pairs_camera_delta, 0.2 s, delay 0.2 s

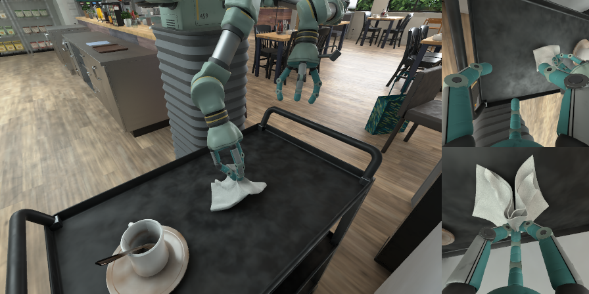R 44 76 581, 33 91 25, 94 -28 -20, 1, tips 0 -7 148, 9 6 148, -7 5 148. L 231 -152 647, -11 97 21, -28 17 -94, 90, tips 0 53 147, 46 -26 147, -46 -26 147. Camera 1279, -2 -82 -57

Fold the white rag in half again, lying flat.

R: position x=+14 y=-31 z=-17 rotation rx=+3.5 ry=+3.8 rz=-5.5 grip=+37 thumb thumb_x=+0 thumb_y=+28 thumb_z=-20 index index_x=-34 index_y=-20 index_z=-30 middle middle_x=+34 middle_y=-21 middle_z=-31 | L: position x=+0 y=+0 z=+0 rotation rx=+0.0 ry=+0.0 rz=+0.0 grip=+1 thumb thumb_x=+0 thumb_y=+0 thumb_z=+0 index index_x=+0 index_y=+0 index_z=+0 middle middle_x=+0 middle_y=+0 middle_z=+0
